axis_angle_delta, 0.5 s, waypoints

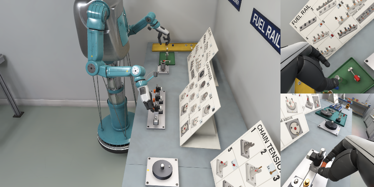R 353 -533 936, 36 -3 -93, -1 -100 3, 5, tips 16 32 124, 16 59 126, 7 45 63. L 400 169 1024, 1 0 -100, -100 1 -1, 22, tips 15 -21 124, 16 -72 125, 7 -44 74. Base. Camera 431 -1445 1704, -12 80 -58, 99 11 -6

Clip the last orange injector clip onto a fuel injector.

right position: 0.0 0.0 0.0; rotation: 0.49 -0.73 -0.48 0.4; gripper: 0.9; thumb: 0.0 -0.4 0.0; index: 0.0 0.3 0.0; middle: 0.0 0.0 0.0
left position: 0.1 0.1 0.1; gripper: 2.2; thumb: 0.0 0.0 0.0; middle: 0.0 0.1 -0.1
base: 0.0 0.0 0.0
